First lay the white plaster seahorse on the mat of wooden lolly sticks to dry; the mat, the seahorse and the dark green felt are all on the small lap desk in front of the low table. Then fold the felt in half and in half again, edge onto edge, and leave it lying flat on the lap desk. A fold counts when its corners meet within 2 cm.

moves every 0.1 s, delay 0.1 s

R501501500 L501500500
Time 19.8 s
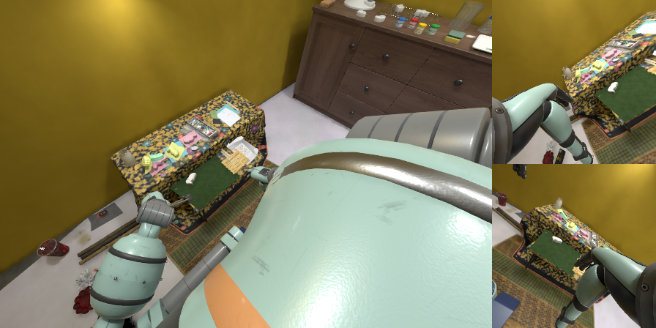C556 R515668336500600501429499571096t515488623i521606624m504606625r487607622e601602273 L434656308500600501570500429096t515512623i521394624m504394625r487393622e434617208

R494499503500503501500t500503501i500497501m500496500r500496500 L496496495500502500500t500497501i500503501m500504500r500504500
R483496508500508501500t500505501m500498500r500495500 L487490488500506500500t500493501i500507501m500507500r500507500
R472492513500513501500t500519504i500490503m500495501 L477484479500509500500t500490501i500510501m500510500r500510500
R463490517500517502500t500501500i500498500m500498500 L469479472500512500500t500490500i500510500m500510500r500510500
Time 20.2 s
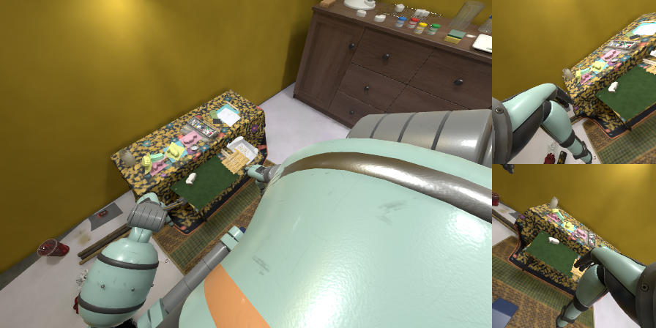C556 R510667338499600501435499576096t515493624i521603625m504604625r488602622e597605272 L430653304500600501566500425092t515507624i521401626m504399625r488399622e431617205

R459489519499518502500 L465475468500514500500t500490500i500509500m500511500r500510500
R458488519499519502500e434530508 L464474467500515500500t500490500i500510500m500511500r500510500e456476465
R458488520500519502500e440522518 L465474467499515500500t500489500i500510500m500511500r500511500e457472465
R458488519500519502500e446515528 L465474467499514500500t500489500i500510500m500510500r500511500e460469465
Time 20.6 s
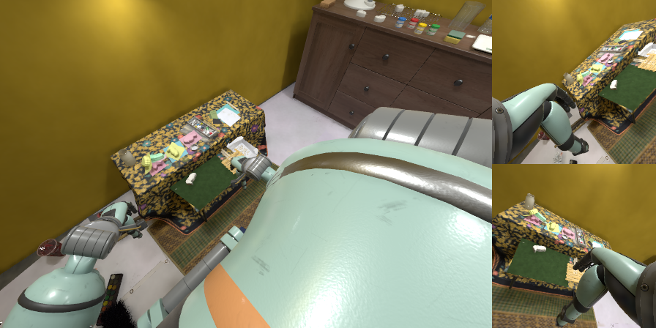C556 R493662347496600500458498591092t515492624i521597627m504602625r487602622e575618271 L415643291500600501550501413065t515494624i521414626m504414625r488412622e416611191

R459488520500519502500e451508538 L465474468500514500500t500489500i500510500m500510500r500511500
R459488520500519502500e453503543 L466475469500514500500t500490500i500511500m500510500r500510500
R459488520500519502500e449499541 L472479474500511500500t500491500i500511500m500511500r500510500
R458488519500519502500e447495540 L479484481499508500500t500491500i500511500m500511500r500511500
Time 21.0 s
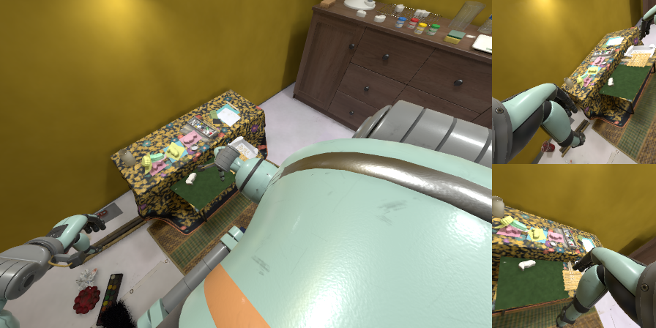C556 R475656355493600501484498599092t515492624i521597627m504602625r487602622e557622284 L401632278500600501531501405038t515480624i521427626m504427625r488426622e401597175

R458488519499519502500e447490543 L488491489499505500500t500490500i500511500m500511500r500511500
R458488520499519502500e447484545 L496497495t500490500i500506500r500510500
R459487520500519502500e446478543 Lt500491500i500506500m500505500r500505500
R459487519500519502500e444474537 L502501500500500500500t500496500i500504500m500504500r500504500
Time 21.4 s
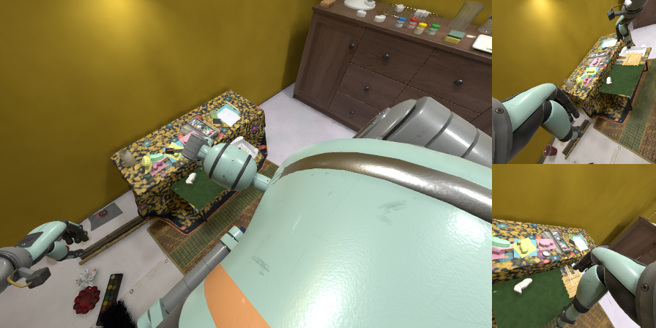C556 R457651363491600503512498599092t515492624i521597627m504602625r487602622e538619300 L396628274500600500525500403015t515468625i521439626m504439625r488440622e397590168

R460487519500519502500e439473525 Li500502499m500501499r500502500
R460488518499518502500e434471514 Lt500493498i500505498m500503499
R466490515499515502500 L501500500t500498500i500501500m500501500
R475492511500511502500 Lt500497499i500502500m500501500
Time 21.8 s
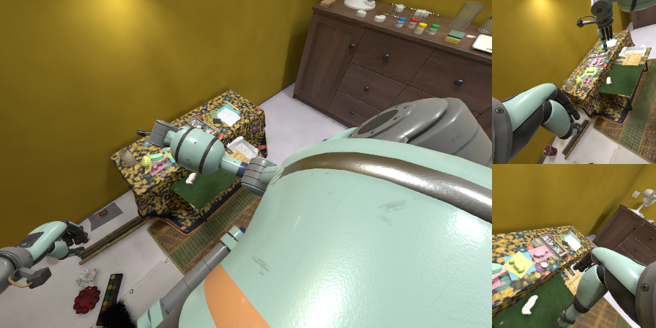C556 R440646372490599505538500592093t515492624i521597627m504602625r487602622e516609311 L396629274500600500525500403004t515462624i521444625m504442625r488442622e397590168

R487496506501507501500 Lt501493498i500504499m500502499
R496498502 Lt500501500i500499500m500500501
Lm500499501
hold
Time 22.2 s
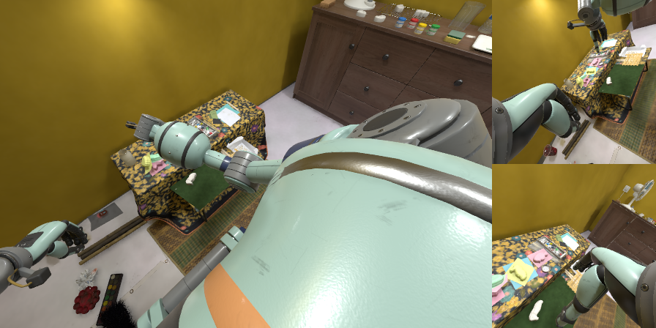C556 R434644374489599506546500589093t515492624i521597627m504602625r487602622e505603312 L396629274500600500525500403001t516460623i521445625m504443625r488442622e397590168

hold
hold
hold
R502501500 L503501499
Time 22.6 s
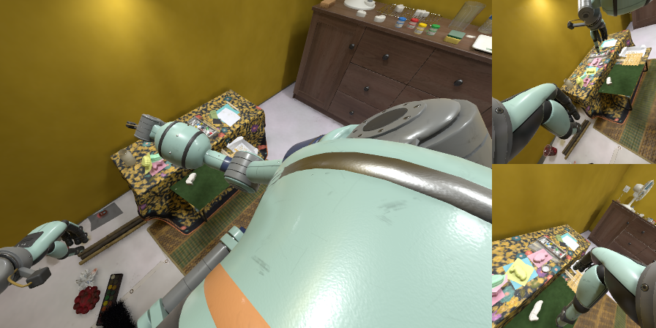C556 R434644374489599506546499589093t515492624i521597627m504602625r487602622e505603312 L396629274500600500525500403005t515463624i521443625m504442626r488442622e397590168

R503501500
hold
hold
hold
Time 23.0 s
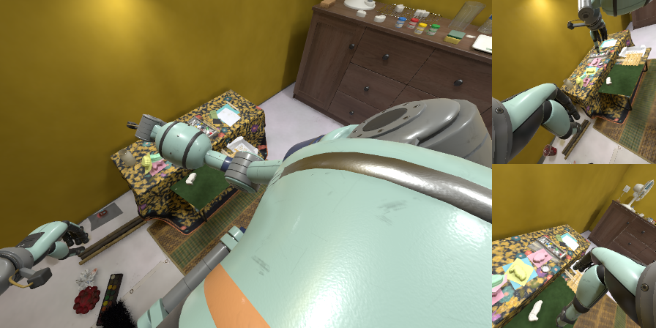C556 R435644374489599506546499589093t515492624i521597627m504602625r487602622e505603312 L396629274500600500525500403005t515463624i521443625m504442626r488442622e397590168

R501501499 L501502500
R501505499e491498502 L501505500e499506505
R501510499e491504502 L502511500e499511505
R502516500e491510502 L502516499e499517504
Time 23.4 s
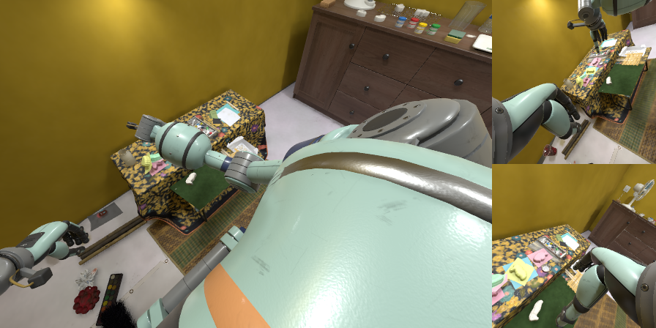C556 R434645374489599506546499589093t515492624i521597627m504602625r487602622e505603312 L396629274500600500525500403005t515463624i521443625m504442626r488442622e397590168

R502519500e491513502 L501519500e499520504
R502524500e491515502 L501523500e500523504
R501526500e491515501 L501526500e500524504
R501525500e491515501 L501526500e500523504
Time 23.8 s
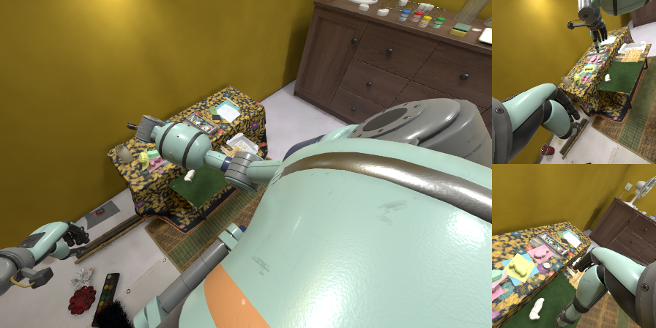C556 R435645375489599506546499589093t515492624i521597627m504602625r487602622e505602312 L396630274500600500525500403005t515463624i521443625m504442626r488442622e397589168

R501522499e491515501 L502523500e499522504
R502521499e492515502 L502522499e499522504
R502520499e492515502 L501520499e499522504
R502521500e492515502 L501521500e499522504
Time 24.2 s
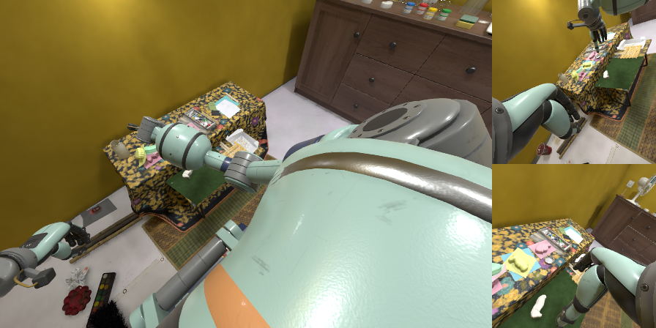C556 R434646374489599506546499589093t515492624i521597627m504602625r487602622e505602312 L396631274500600500525500403005t515463624i521443625m504442626r488442622e397590168

R501520500e491515501 L501520500e499522505
R501522500e491516501 L501522500e499522504
R501521499e492516502 L501522500e499522504
R502522499e493516502 L501523500e499523504
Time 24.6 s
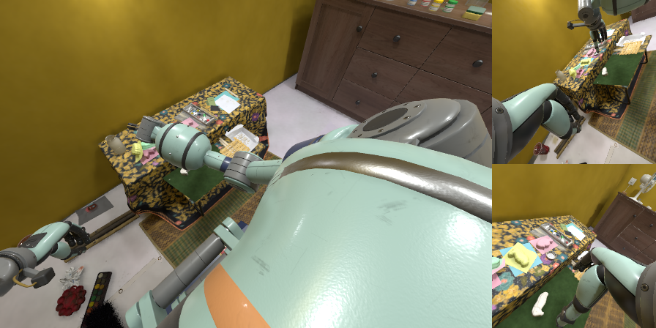C556 R434646375489599506546500589093t515492624i521597627m504602625r487602622e505602312 L396631275500600500525500403005t515463624i521443625m504442626r488442622e397590168

R502521500e492516502 L501521499e499522504
R502522500e492516501 L501522499e499523504
R501521499e492516501 L501521500e499522504
R501521499e492516501 L502521500e499522504
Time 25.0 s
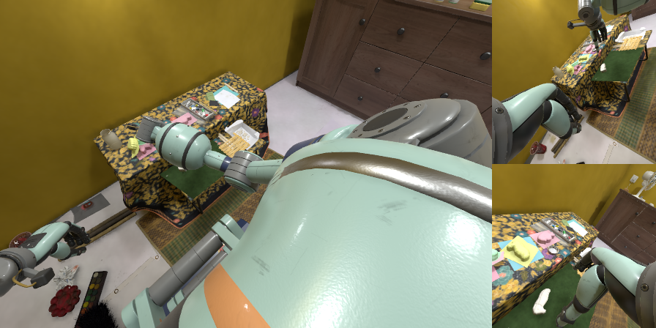C556 R434646375489599506546499589093t515492624i521597627m504602625r487602622e505602312 L396631274500600500525500403005t515463624i521443625m504442626r488442622e397589168

R501521500e492516501 L502521500e499522504
R501521500e493516502 L501521500e499522504
R501522500e493516502 L501522500e499522504
R502522500e493517501 L501521500e500522504
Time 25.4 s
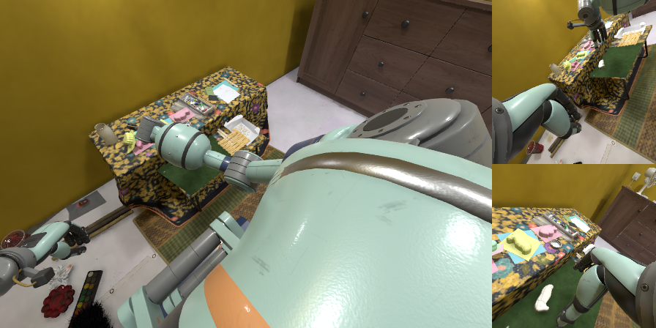C556 R434646375489599506546500589093t515492624i521597627m504602625r487602622e504603312 L396630275500600500525500403005t515463624i521443625m504442626r488442622e397591169

R502521499e493517501 L501521499e500522503
R501521499e493516501 L501521499e500522503
R501520500e493516502 L501520500e499521503
R501517500e493516502 L501517500e498520504
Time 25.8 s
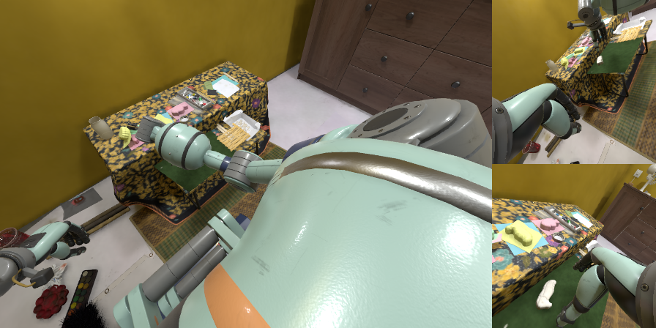C556 R434646375489599506546499589093t515492624i521597627m504602625r487602622e504602312 L396630274500600500525500403005t515463624i521443625m504442626r488442622e397589169

R502512499e494513502 L501512500e498517504
R501507500e494506501 L501507500e499510504
R501503500
hold
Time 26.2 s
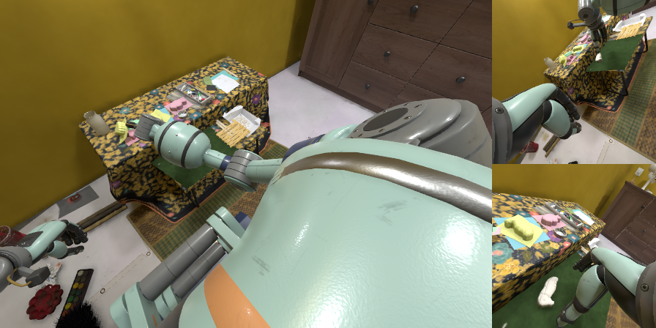C556 R434644375489599506546499589093t515492624i521597627m504602625r487602622e504603312 L396628275500600500525500403005t515463624i521443625m504442626r488442622e396590169

hold
hold
hold
R496510504499502500500
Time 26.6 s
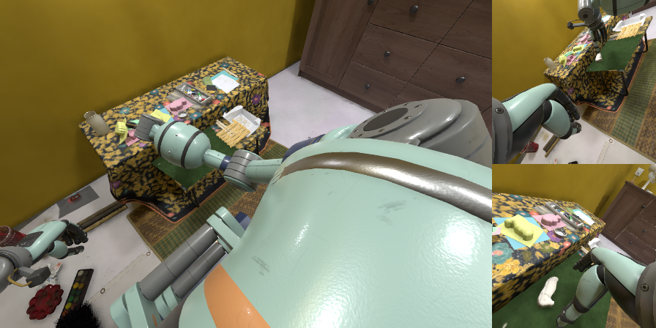C556 R434644375489599506546499589093t515492624i521597627m504602625r487602622e504603312 L396629275500600500525500403005t515463624i521443625m504442626r488442622e396590169

R490520508499503500500
R487526510500503500500
R488526508500503501500
R493523505500503501500e475473507
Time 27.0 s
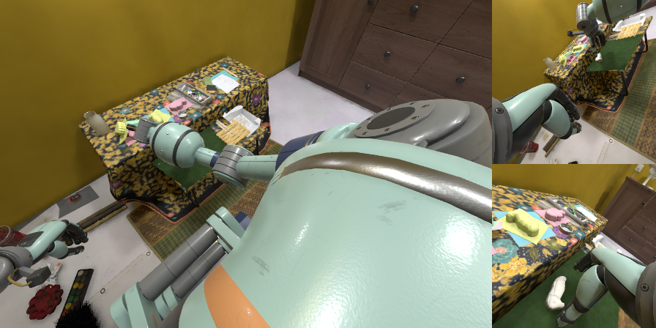C556 R429652378490599506549500587093t515492624i521597627m504602625r487602622e498598313 L396629275500600500525500403005t515463624i521443625m504442626r488442622e396590169

R497521502e479475508
R502520502e480477506
R502518500500500500500e478477501
R503509499e482482499
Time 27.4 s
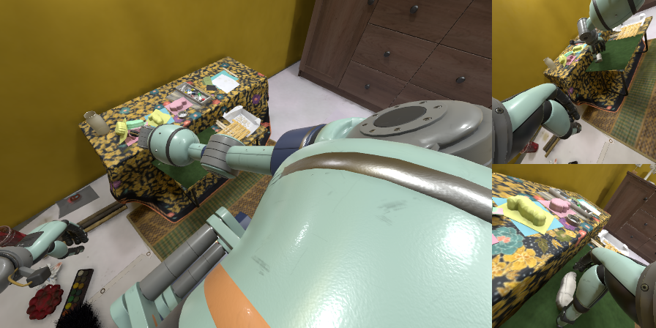C556 R427662380490599506551500586093t515492624i521597627m504602625r487602622e491591315 L396629275500600500525500403005t515463624i521443625m504442626r488442622e396590169

hold
R504498498
hold
Rt500503501i500505499m500498500r500498500
